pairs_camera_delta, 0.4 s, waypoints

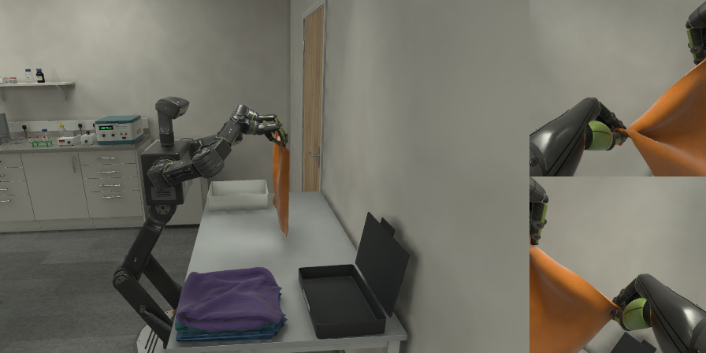R 77 -143 1561, 58 74 35, 79 -61 -2, 0, tips 13 40 124, 22 51 126, 2 49 125, -12 47 121, -27 49 110. L 70 -210 1774, 58 80 16, -80 53 29, 0, tips 14 -40 126, 22 -52 126, 4 -49 127, -13 -47 122, -27 -48 109. Base. Camera 852, -2 -95 -30

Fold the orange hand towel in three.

R: position x=+1 y=+1 z=+0 rotation rx=+0.2 ry=+0.1 rz=+0.1 thumb thumb_x=+7 thumb_y=+39 thumb_z=-22 index index_x=-4 index_y=-25 index_z=-13 middle middle_x=+3 middle_y=-10 middle_z=-5 little little_x=+0 little_y=+1 little_z=+0 | L: position x=+1 y=+1 z=+1 rotation rx=+0.1 ry=+0.0 rz=+0.1 grip=+1 thumb thumb_x=+6 thumb_y=-42 thumb_z=-23 index index_x=-4 index_y=+24 index_z=-12 middle middle_x=+1 middle_y=+14 middle_z=-8 ring ring_x=+0 ring_y=+0 ring_z=+0 little little_x=+0 little_y=-1 little_z=+0 | base forward=+0 left=+0 turn_left=+0.0
